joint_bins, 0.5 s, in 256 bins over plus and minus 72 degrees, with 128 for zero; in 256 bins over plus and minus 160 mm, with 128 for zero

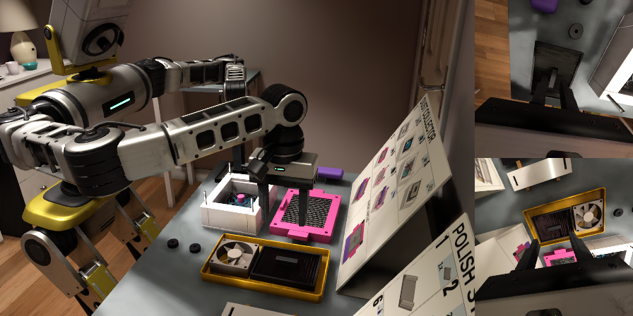R joints 96 24 -87 70 -87 97 -45, 541 -135 941, 0 0 -100, -100 -1 0, 58. L joints 76 65 -81 134 -96 92 71, 312 223 849, 0 0 -100, 4 -100 0, 24. Torso joints 329. Base. Camera 710 -734 1351, -35 83 -43, 93 36 -6

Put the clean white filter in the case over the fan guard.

128 128 128 128 128 128 128 135 125 129 126 128 124 125 127 55 128 128 128 128
